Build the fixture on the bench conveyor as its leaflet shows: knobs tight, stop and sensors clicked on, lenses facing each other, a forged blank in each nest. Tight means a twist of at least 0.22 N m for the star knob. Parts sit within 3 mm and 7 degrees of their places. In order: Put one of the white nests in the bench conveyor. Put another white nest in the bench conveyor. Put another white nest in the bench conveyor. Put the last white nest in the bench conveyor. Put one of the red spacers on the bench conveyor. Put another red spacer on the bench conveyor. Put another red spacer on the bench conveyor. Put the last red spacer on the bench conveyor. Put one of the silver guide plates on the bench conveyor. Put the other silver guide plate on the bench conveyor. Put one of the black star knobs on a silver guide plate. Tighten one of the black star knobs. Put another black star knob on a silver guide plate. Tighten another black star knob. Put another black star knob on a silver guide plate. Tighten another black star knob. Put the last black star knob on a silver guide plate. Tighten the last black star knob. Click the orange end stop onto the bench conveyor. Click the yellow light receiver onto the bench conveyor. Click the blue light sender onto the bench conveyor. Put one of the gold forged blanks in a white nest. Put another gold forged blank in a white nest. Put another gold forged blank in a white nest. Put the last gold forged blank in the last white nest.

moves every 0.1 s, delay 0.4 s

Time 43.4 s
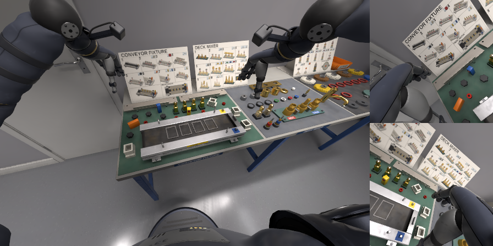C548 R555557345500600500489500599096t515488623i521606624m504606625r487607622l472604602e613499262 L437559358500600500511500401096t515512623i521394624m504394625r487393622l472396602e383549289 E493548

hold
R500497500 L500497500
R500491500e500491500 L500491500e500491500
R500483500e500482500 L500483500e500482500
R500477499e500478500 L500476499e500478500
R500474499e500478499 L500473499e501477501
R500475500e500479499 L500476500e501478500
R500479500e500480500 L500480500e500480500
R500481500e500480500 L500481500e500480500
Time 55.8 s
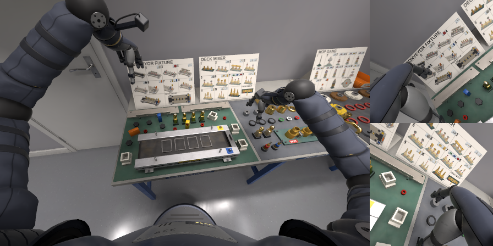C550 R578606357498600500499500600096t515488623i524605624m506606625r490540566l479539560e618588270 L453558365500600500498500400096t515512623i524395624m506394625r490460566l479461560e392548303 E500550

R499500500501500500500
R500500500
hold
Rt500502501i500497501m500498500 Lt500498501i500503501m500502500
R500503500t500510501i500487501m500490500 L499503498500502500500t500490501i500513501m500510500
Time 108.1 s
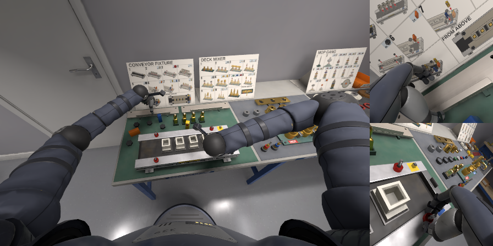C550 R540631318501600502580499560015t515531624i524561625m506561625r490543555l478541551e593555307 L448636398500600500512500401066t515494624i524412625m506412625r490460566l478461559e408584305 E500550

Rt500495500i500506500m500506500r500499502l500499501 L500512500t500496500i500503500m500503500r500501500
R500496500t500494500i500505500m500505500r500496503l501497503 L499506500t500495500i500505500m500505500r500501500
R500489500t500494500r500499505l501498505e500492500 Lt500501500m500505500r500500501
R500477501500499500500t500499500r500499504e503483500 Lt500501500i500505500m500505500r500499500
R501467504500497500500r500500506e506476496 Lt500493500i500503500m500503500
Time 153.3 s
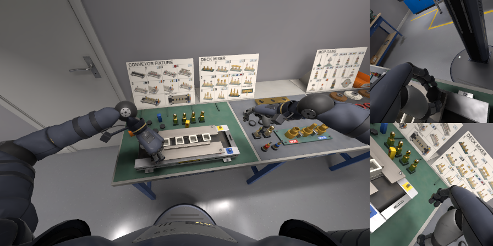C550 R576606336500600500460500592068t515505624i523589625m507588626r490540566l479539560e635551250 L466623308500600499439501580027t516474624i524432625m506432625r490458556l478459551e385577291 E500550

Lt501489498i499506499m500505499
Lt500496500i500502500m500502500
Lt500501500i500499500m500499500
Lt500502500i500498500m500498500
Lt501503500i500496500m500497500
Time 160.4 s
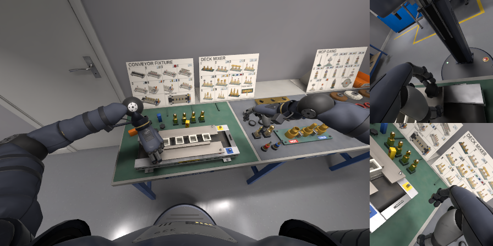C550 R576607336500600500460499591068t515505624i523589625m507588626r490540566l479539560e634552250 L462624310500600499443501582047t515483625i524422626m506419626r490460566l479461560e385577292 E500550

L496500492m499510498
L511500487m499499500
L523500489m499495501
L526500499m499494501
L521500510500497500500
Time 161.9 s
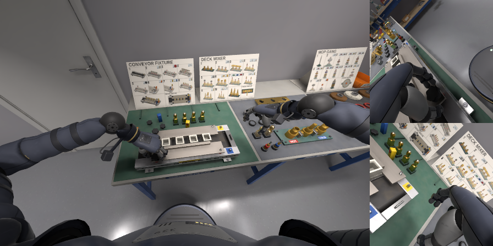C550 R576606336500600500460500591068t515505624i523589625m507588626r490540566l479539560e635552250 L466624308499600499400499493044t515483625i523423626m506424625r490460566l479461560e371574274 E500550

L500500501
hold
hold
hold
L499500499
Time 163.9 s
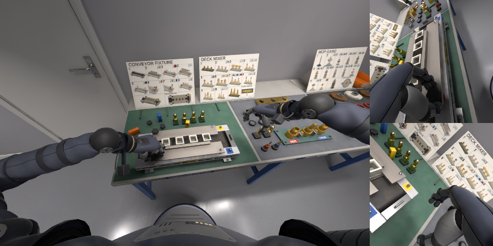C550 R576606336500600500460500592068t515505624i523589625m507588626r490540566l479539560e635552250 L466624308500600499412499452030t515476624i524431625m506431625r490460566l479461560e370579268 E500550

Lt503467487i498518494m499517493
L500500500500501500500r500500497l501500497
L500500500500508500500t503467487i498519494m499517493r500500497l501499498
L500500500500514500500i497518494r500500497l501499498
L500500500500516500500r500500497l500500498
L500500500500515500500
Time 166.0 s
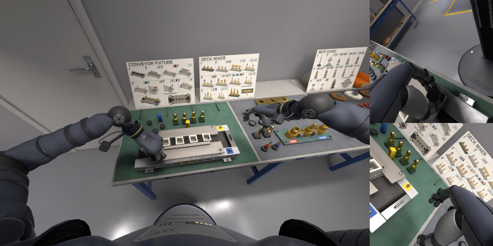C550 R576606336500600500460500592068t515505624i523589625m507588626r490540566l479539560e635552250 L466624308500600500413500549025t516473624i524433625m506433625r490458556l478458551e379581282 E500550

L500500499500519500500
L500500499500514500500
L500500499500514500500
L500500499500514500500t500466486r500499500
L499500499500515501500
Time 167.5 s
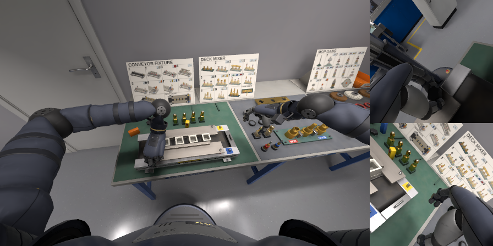C550 R576607336500600500460500592068t515505624i523589625m507588626r490540566l479539560e634552250 L466624308500600501541499591024t523473624i523433625m506436624r490457556l478458551e405564311 E500550

hold
Lt495474491i499514496m500509497
Lt496491498i500505499m501503499
Lt500501500i500499500m501500500e501495501
Lt500502500i500498500m501498500
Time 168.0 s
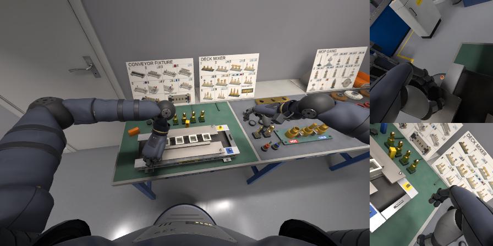C550 R576606336500600500460500591068t515505624i523589625m507588626r490540566l479539560e634552250 L466624308500600500548500588024t523473624i523433625m505436625r490457556l478458551e407561312 E500550

Lt500503500i499496500m500497500
Lt500504500i500496500m500497500
L500498500t496505500i500495500m500495500r500501502l500501501
L500494500t494506500i500495500m501492500r500500504l501502505e501493501
L500488502500499500500t494504500i500496500r500501503l500501503e501483502
L500476507500494500500t495502500r500502506l500501505e499477501
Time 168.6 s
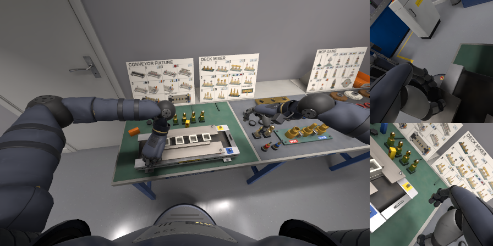C550 R576606336500600500460500592068t515505624i523589625m507588626r490540566l479539560e635552250 L466624308500600501549499587031t524477624i523430626m505432625r490457556l478458551e407559312 E500550

L500466514500488500500l500501504e495478499
L499462525500481500500r500500503e494481497
L499464533500475500500t499500500r500500502l501501502e495482497
L499474538500471500500r500500502
L499486540500470500500
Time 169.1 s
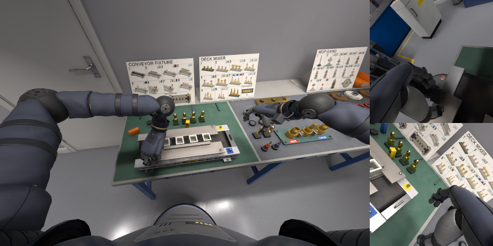C550 R576606336500600500460500591068t515505624i523589625m507588626r490540566l479539560e635552250 L466614311500600501541499591044t516483624i523424626m506424625r490460563l478460557e406551312 E500550

L499499540500470500500
L498510540500470500500e503506502
L498521540500469500500e503511502
L499529540501469500500e504518502
Re500497500 L499535539501470500500e506524503
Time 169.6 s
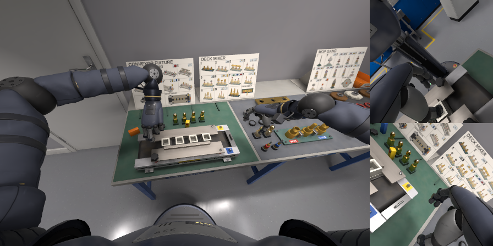C550 R576606336500600500460500591068t515505624i523589625m507588626r490540566l479539560e635552250 L466602332499600500488500599044t515483624i523424626m506424625r490459566l479461559e405547311 E500550

L499538539501470500500e508524502
L499538538501471500500e512521504
L499538535501473500500
L500536528501479500500
L500532519501486500500
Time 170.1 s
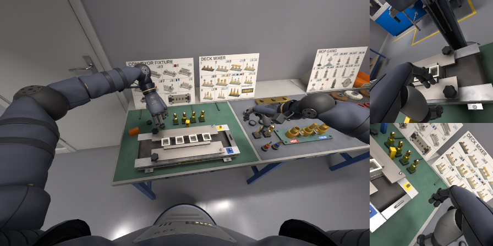C550 R576606336500600501460499592068t515505624i523589625m507588626r490540566l479539560e635551250 L465618354500600499435501576044t515483624i523424626m506424625r490459566l479461559e409557313 E500550

L500524509502492500500
L500515502
L500506500
hold
hold
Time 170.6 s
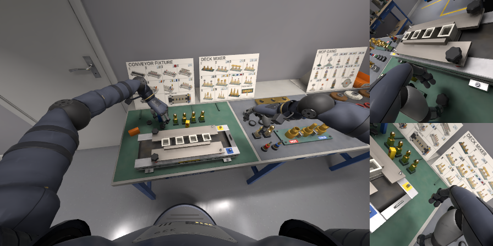C550 R576606336500600500460500592068t515505624i523589625m507588626r490540566l479539560e635551250 L465634367500600499413501550044t515483624i523424626m506424625r490459566l479461559e416567314 E500550

hold
hold
hold
L500500501
hold
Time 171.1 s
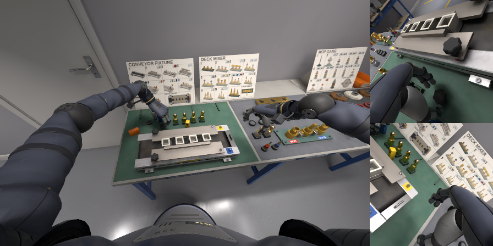C550 R576606336500600500460500592068t515505624i523589625m507588626r490540566l479539560e635551250 L465637367500600500413500549044t515483624i523424626m506424625r490459566l479461559e416568314 E500550

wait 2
L501503499
L501507499
L501511499
L501513499499499500500i501501500
L501512499t500495500i500503500m500502500
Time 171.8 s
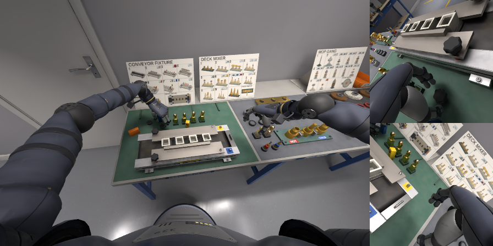C550 R576606336500600500460500591068t515505624i523589625m507588626r490540566l479539560e635551250 L465637367500600500413500549044t515483624i523424626m506424625r490459566l479461559e416568314 E500550

L500509499t500497500i500504500m500503500
Lt500496500i500506500m500505500
L500501500t500496500i500506500m500505500
Li500506500m500505500
Lt500496500i500506500m500505500
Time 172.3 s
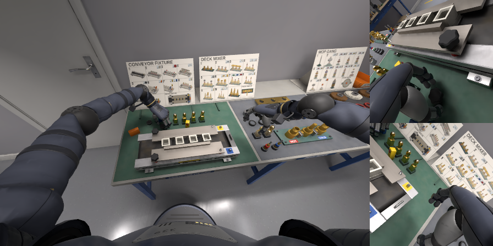C550 R576606336500600500460500592068t515505624i523589625m507588626r490540566l479539560e635551250 L466643367500600499412501548039t515480624i523426626m506425625r490459566l479461559e419572314 E500550

Lt500499500i500506500m500505500
Lt500501500i500501500m500505500
Lt500496499i500503499m500501499
Lt501489498i499505499m500502499r500500498l500499499
Lt501485497i499507498m500503498r500500497l501500497
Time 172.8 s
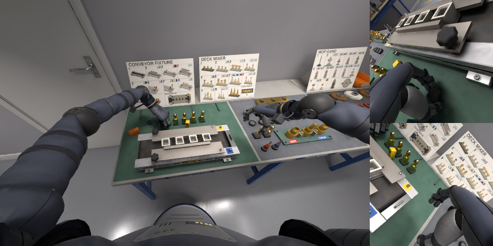C550 R576606336500600500460500592068t515505624i523589625m507588626r490540566l479539560e635551250 L466644367500600499412501548029t515477625i524434626m506433626r490459566l479461559e419572314 E500550

L500499500t501489498i499505499l501500497
L500494500t501489498i499507498m500505499r500500497l501500497e498493501
L501488499500499500500m500505499r500500497
L507477496500495500500t501488498l500500498
L514468491500490500500r500500497l500500498
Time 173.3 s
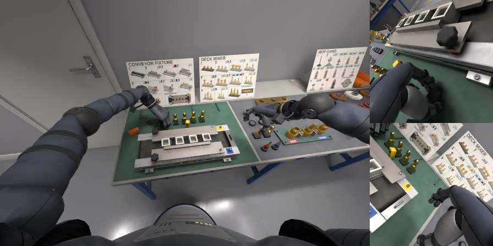C550 R576606336500600500460500592068t515505624i523589625m507588626r490540566l479539560e635551250 L466644367500600499412500548027t515476624i524434626m506433625r490459563l479461557e419572314 E500550

L521462486501484500500t501487497m500505498l500500498
L527462481500479500500r499499497l500499498e470474490
L532465479500476500500t501486497i499507498e477473492
L536470477500474499500t502485497i499508498m500506498l500499499e485472495
Re500500500 L539479475500472499500r500499499l500499499e492470497
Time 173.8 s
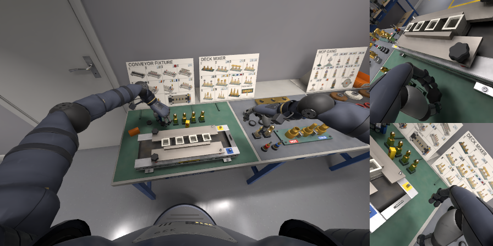C550 R576606336500600500460500592068t515505624i523589625m507588626r490540566l479539560e635551250 L470632364500600500408500538027t515476625i524435626m506434625r491460559l479461554e408563312 E500550

L540486474499471499500t502485496e503462501
L534493477499475499500r500499499l500499499e512461504
L528497482500479499500e519462505
L524500484500481500500e523465505
L523500484499482500500e524479506
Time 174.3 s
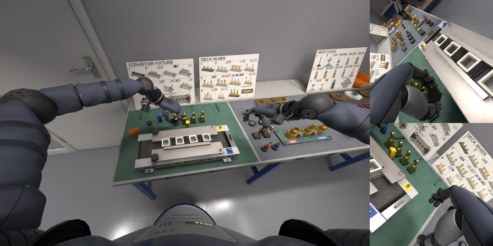C550 R576607336500600500460500592068t515505624i523589625m507588626r490540566l479539560e635551250 L489617352499600500400499491027t515476625i524434626m507434625r490458557l478459552e402546310 E500550

L525500483499482500500e518497507
L526500483500481499500e513513508
L527500483500479499500e516524510
L533500480500474500500e529524513
L540499476501470500500e549516514
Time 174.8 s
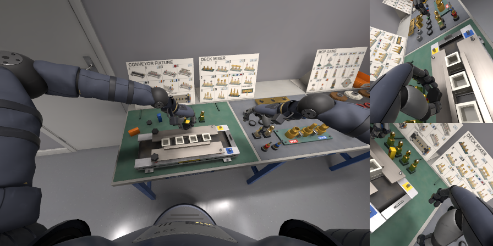C550 R576606336500600500460500591068t515505624i523589625m507588626r490540566l479539560e635551250 L505616340499600499412499452027t516476624i524434626m507433625r490458556l478459551e413533313 E500550

L544499473501468500500
L544500472500468500500
L540501475500471500500
L534503478500475500500e558525497
L524505484500481500500e540532495
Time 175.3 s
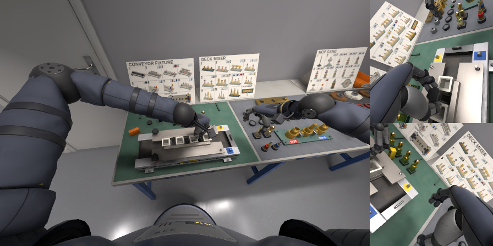C550 R576606336500600500460500591068t515505624i523589625m507588626r490540566l479539560e635551250 L524615328500600500446500416027t516476624i524434626m507433625r490458556l478459551e434542319 E500550

L514507490500488500500e523530495
L505505495e510517497
hold
hold
hold
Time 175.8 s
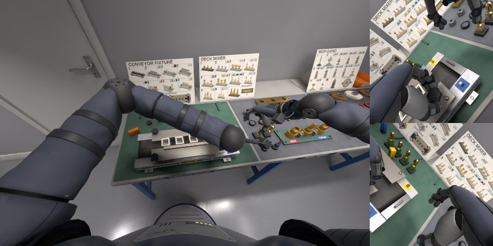C550 R576606336500600500460500592068t515505624i523589625m507588626r490540566l479539560e634551250 L540618317501600500485500401027t516476624i524434626m507433625r490458556l478459551e459556317 E500550

L500500501501500500500e499503500
L501501502e501507499
L500503502501500500500e499511499
L500505500e498513499
L500507500e499515498
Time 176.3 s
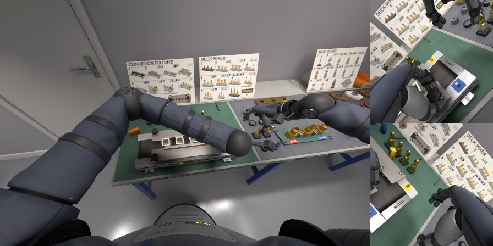C550 R576606336500600500460500591068t515505624i523589625m507588626r490540566l479539560e635551250 L540618317501600501486501401027t516476624i524434626m507433625r490458556l478459551e460557317 E500550

L500508500e499514498
L499507500e499512498
L499506500500504500500e495514498
L500503499500523500500e476523499
L500501500500543500500e459516502
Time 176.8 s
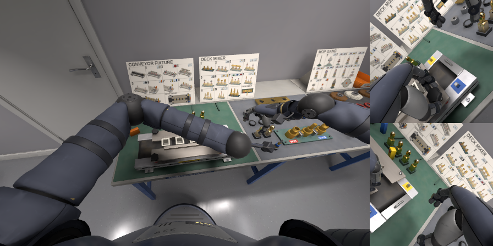C550 R576606336500600500460500592068t515505624i523589625m507588626r490540566l479539560e635551250 L541621318501600501486501401027t516476624i524434626m507434625r490458556l478459551e460564316 E500550

L499501500500552500500
L500500500501550500500
L500500500501532500500
hold
L500500501500502499500
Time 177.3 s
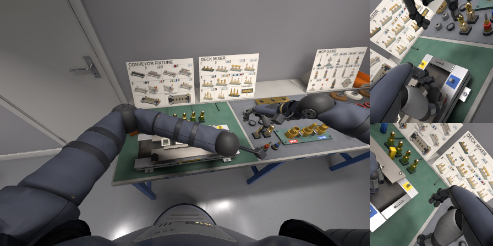C550 R577606336500600500460500591068t515505624i523589625m507588626r490540566l479539560e635551250 L541623317500600501437501422027t516476624i524434626m507434625r490458556l478459551e446570317 E500550

hold
hold
Lt500489498i499507498m499505498r500499500
Lt500496499i500502499m500502499
Lt500501500i500499500m500499500r500501500
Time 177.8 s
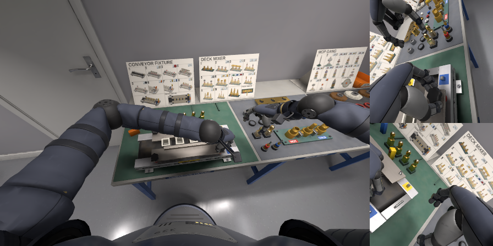C550 R576606336500600500460499592068t515505624i523589625m507588626r490540566l479539560e635551250 L540623318501600502418502443027t517476624i524434626m507434625r490458556l478459551e440568318 E500550

Lt500502500i500498500m500497500r500501500
Lt500503500i500496500m500496500
Lt500504500i500495500m500495500
Lt499507500i500491500m500492500r500500503l500500503
Lt499504500i499493500m500494500r500501504l500501503
Lt499501500r500501507l501502506
Lt499499500l500501503
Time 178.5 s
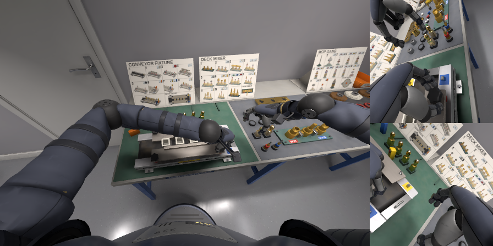C550 R576606336500600500460500591068t515505624i523589625m507588626r490540566l479539560e635551250 L541623318501600502418502443037t517481624i524429626m506429625r490458556l478459551e440568318 E500550

L499500499t499499500r500500504
L494501495498500501500l500500502
L490501491i500501500r500500502
L495500485499500501500
L501500480499500501500l501500501
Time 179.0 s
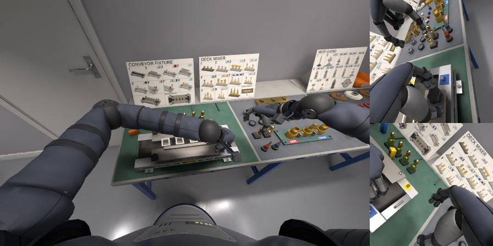C550 R576606336500600500460500591068t515505624i523589625m507588626r490540566l479539560e635551250 L540623318501600502418502443045t516483624i524423626m506424625r490459564l478460556e440568318 E500550

L501501478i500503499m500505499
L496501480m500510499l500500501
L489501488m500513498e494498500
L484501498m499515498
L482501509m498514497
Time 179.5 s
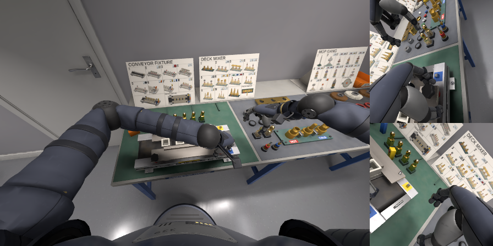C550 R576607336500600500460500592068t515505624i523589625m507588626r490540566l479539560e634551250 L538623309500600500418500443049t515483624i524424625m507414626r490459566l479460559e439569317 E500550

R498500501 L481501518m498511498
L483503526m497504499
R499501503 L489505527m499495502
L496506528i499495501m499492503
L504505523i500487503m499493502
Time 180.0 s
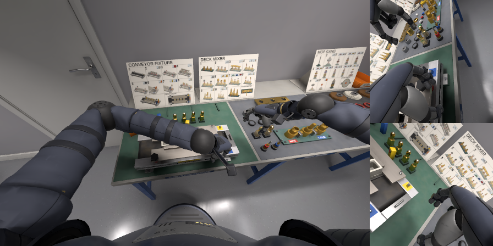C550 R576606336500600501460499592068t515505624i523589625m507588626r490540566l479539560e634551251 L533622310501600500417501444039t515483624i524424625m507435622r490459566l478460559e433569318 E500550

L511505513i500481503m500494501
L517503502i501480503
L518501491i501485501
R501499498 L517500483i502492500e519500502
L512500480i501499500
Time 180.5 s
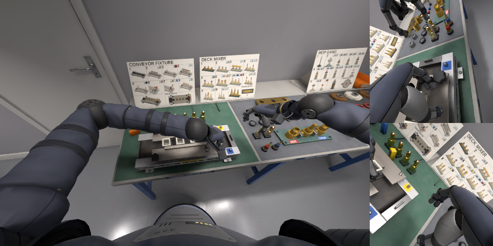C550 R577607336500600500460500592068t515505624i523589625m507588626r490540566l479539560e635551250 L532623319500600499418500442040t515483624i522429625m505426625r490459566l478460559e432568317 E500550

L508499478i501506500
L502500478i500508500
L496501480i500507500m502511499
L489501488m501514498
L484501498m500514498
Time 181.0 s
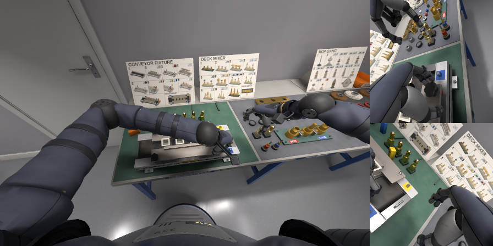C550 R576606336500600500460500591068t515505624i523589625m507588626r490540566l479539560e635551249 L538623312500600500418500442052t515483624i524416626m505415626r490459566l478460559e439568317 E500550

R498500501 L481501509m498511498
L481501518i500501499m498509498
L483502527m497504499e481491500
L489503529m498495502e487493500
L496504529i499494501m498492503e495497500
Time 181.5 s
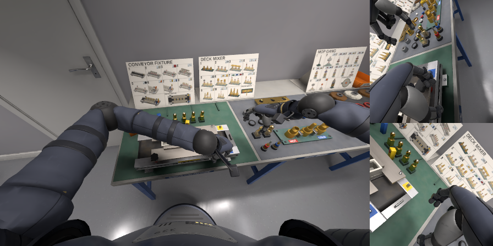C550 R576606336500600501460499591068t515505624i523589625m507588626r490540566l479539560e634551251 L534623307501600499417500444043t515483624i524423626m510427624r490459566l478460559e435569318 E500550

L504504524i500486503m498493502
L511504514i500481504m500494501
L517503502i501479503
L518501491i501485500
L516500484
